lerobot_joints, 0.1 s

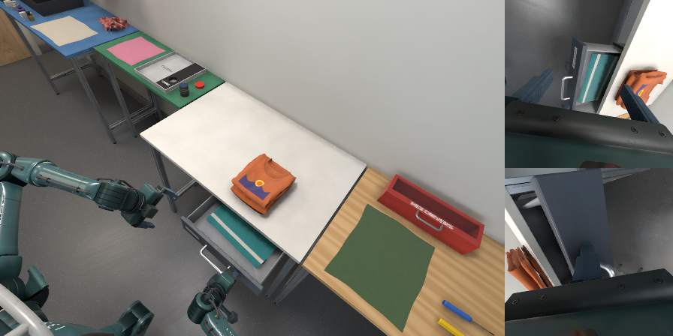R joints 71 37 -97 119 19 -79 2, 495 -103 748, 74 2 -67, -67 0 -74, 0. L joints 114 55 -98 124 85 -77 -22, 452 182 935, 45 -9 -89, 89 -1 46, 110. Torso joints 249. Base. Camera 297 -231 1690, 51 33 -80, 63 -77 9
{"right_j1.pos": 70.8, "right_j2.pos": 37.2, "right_j3.pos": -96.5, "right_j4.pos": 119.2, "right_j5.pos": 19.4, "right_j6.pos": -79.1, "right_j7.pos": 2.2, "right_grip.pos": 0, "left_j1.pos": 113.8, "left_j2.pos": 55.1, "left_j3.pos": -97.6, "left_j4.pos": 123.6, "left_j5.pos": 84.6, "left_j6.pos": -77.5, "left_j7.pos": -21.7, "left_grip.pos": 100, "t1.pos": 249.2, "forward.pos": 0.0, "left.pos": 0.0, "turn_left.pos": 0.0}

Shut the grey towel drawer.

{"right_j1.pos": 70.1, "right_j2.pos": 36.4, "right_j3.pos": -97.0, "right_j4.pos": 115.7, "right_j5.pos": 14.2, "right_j6.pos": -76.7, "right_j7.pos": 2.7, "right_grip.pos": 0, "left_j1.pos": 113.8, "left_j2.pos": 55.1, "left_j3.pos": -97.5, "left_j4.pos": 123.6, "left_j5.pos": 84.7, "left_j6.pos": -77.5, "left_j7.pos": -21.7, "left_grip.pos": 100, "t1.pos": 249.1, "forward.pos": 0.0, "left.pos": 0.2, "turn_left.pos": 0.0}
